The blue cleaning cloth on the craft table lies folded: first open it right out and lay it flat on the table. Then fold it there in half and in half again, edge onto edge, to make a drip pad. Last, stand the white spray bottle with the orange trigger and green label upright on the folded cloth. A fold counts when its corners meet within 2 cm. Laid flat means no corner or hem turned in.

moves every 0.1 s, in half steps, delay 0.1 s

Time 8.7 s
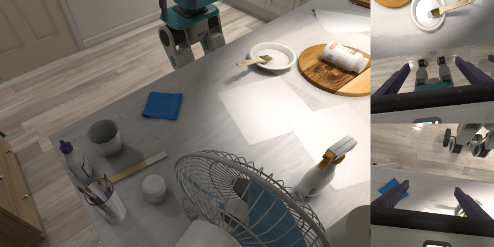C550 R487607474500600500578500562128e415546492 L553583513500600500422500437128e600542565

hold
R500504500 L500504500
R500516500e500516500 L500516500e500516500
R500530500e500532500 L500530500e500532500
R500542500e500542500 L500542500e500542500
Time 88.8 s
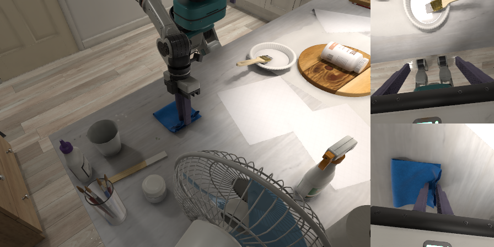C550 R490661388504598480562481424020e459582470 L553611513500600500422500437128e600570565

R496446527504500501500
R480466568514500505497
R472486583518500505496
R476494571518500502500
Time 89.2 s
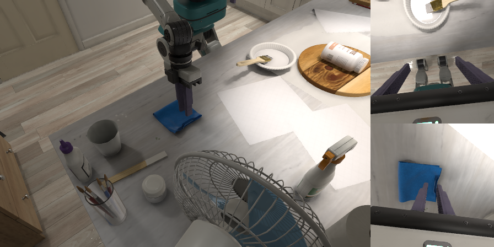C550 R490652393503598483563485423024e456576472 L553611513500600500422500437128e600570565

R484498545512500501500
R494500520
hold
R500500500502500501500
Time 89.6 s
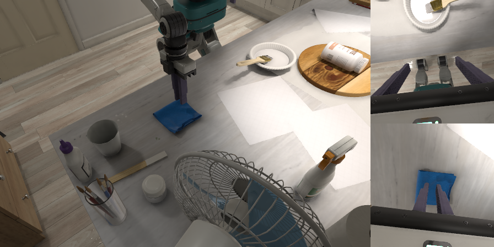C550 R487651404502600491563491423020e449572475 L553611513500600500422500437128e600570565

hold
hold
hold
R498502499500508500500
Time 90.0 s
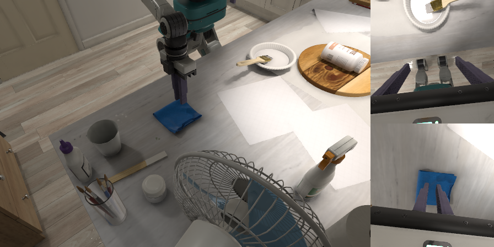C550 R487651404502600491563492423020e450572475 L553611513500600500422500437128e600570565

R496502499501518498506
R493504500501526498500
R490504500503534499510
R492504502503536499500
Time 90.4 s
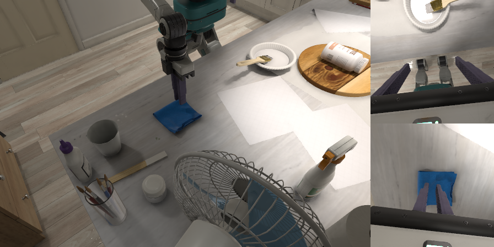C550 R486651404502600492555492417020e450572475 L553611513500600500422500437128e600570565

R493506500501536498514
R491504499501536498500
R490504500503536499504
R492504502503536499500
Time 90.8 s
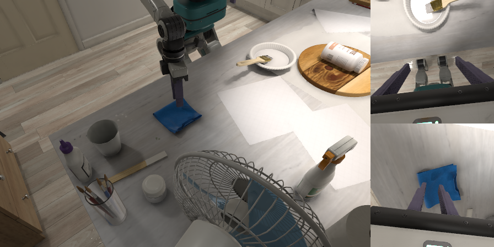C550 R484652404500600493530493405034e451572475 L553611513500600500422500437128e600570565

R492506502501538498504
R491506499501538498500
R491504499501536498504
R492504502503536499500
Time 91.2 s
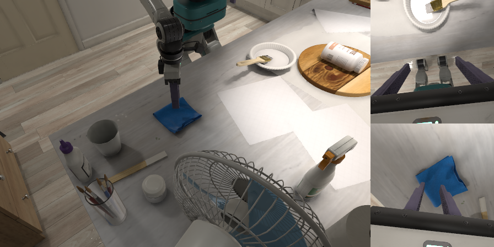C550 R482654404500600494502494400042e452572475 L553611513500600500422500437128e600570565

R492504502503536499504
R490506500501536498500
R490506500501536498504
R493504500503536499500
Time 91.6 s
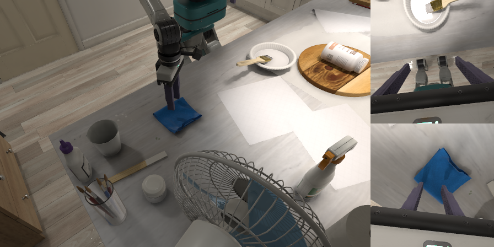C550 R480654404499600496474496404050e452572474 L553611513500600500422500437128e600570565

R493504500503536499504
R492506502501536498500
R492504502501536498505
R493504500501536498500
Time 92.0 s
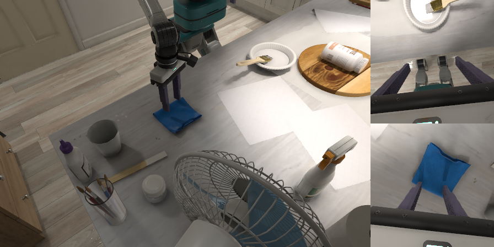C550 R478656404499600498447498415058e453572474 L553611513500600500422500437128e600570565

R493506500503534499500
R491510503503528499500
R491514506500520500500
R490520508500510500500
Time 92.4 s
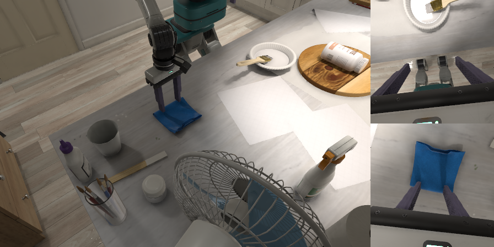C550 R476657404500600500427500432063e453573474 L553611513500600500422500437128e600570565

R490524510
R492522509500500500500
R495514507e484504501
R498506503
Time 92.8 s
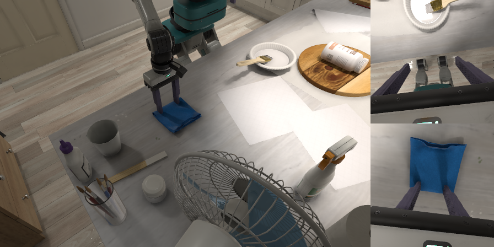C550 R474662406500600500422500437063e451573474 L553611513500600500422500437128e600570565

R499500502
R501478498
R503456495500498500490
R507460486494490501490
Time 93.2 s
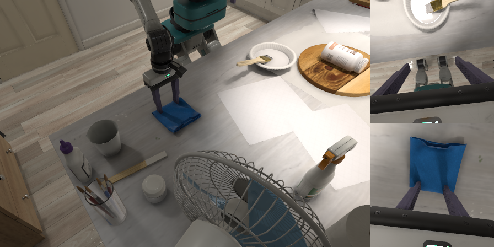C550 R474661407500600500422500437063e449573475 L553611512500600500422500437128e600570565

R509480477489480502484
R510492471483474503500
R512496472483470503484
R513498470483470503500
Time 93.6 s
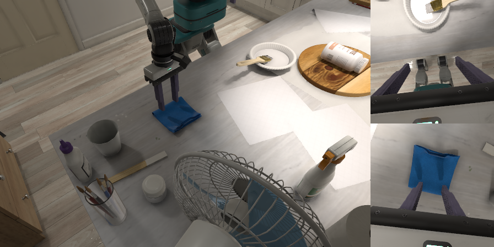C550 R475655403499600494429495430053e450570476 L553611513500600500422500437128e600570565

R513502470483472503489
R513502470483472503500
R513498470483472503491
R513498470483470503500
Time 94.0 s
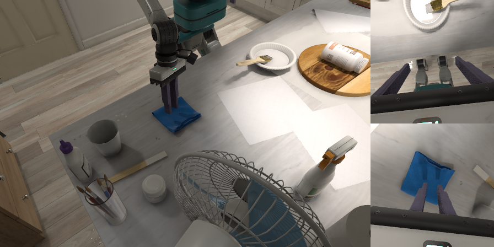C550 R479655395500598479449482416028e450570476 L553611513500600500422500437128e600570565

R513500470483472503495
R510500475486478503500
R507500483490484500500
R504500491494492501500
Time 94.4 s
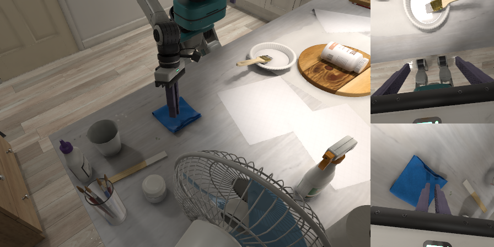C550 R481655389502595468468471410014e449570476 L553611513500600500422500437128e600570565

R501500498497498501500
hold
hold
R501510496
